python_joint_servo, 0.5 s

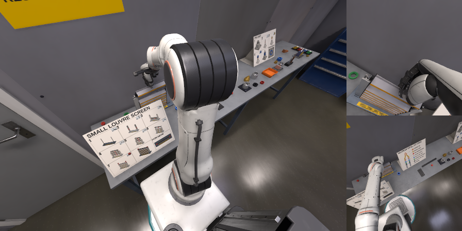R joints 17 6 112 8 27 -32, 646 -136 247, 5 -5 -100, 100 -8 6, 0, tips 21 58 176, 34 74 177, 9 78 177, -15 61 79, -31 60 72. Torso joints 538. Base. Head -34 52. Camera 4 114 778, 51 -34 -79, -56 -83 0
arm.servo_j([0.296, 0.102, 1.950, 0.145, 0.467, -0.556])
arm.gripper.move(0.000)
arm.move_thumb(0.021, 0.058, 0.176)
arm.move_index(0.034, 0.074, 0.177)
arm.move_middle(0.009, 0.078, 0.177)
arm.move_ring(-0.015, 0.061, 0.079)
arm.move_little(-0.031, 0.060, 0.072)
torso.move(0.538)
base.move(0.000, 0.000, 0.000)
head.move(-0.592, 0.907)

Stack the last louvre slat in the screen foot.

arm.servo_j([0.282, 0.100, 1.967, 0.096, 0.428, -0.466])
arm.move_thumb(0.023, 0.074, 0.170)
arm.move_index(0.031, 0.064, 0.173)
arm.move_middle(0.008, 0.070, 0.173)
arm.move_ring(-0.015, 0.062, 0.079)
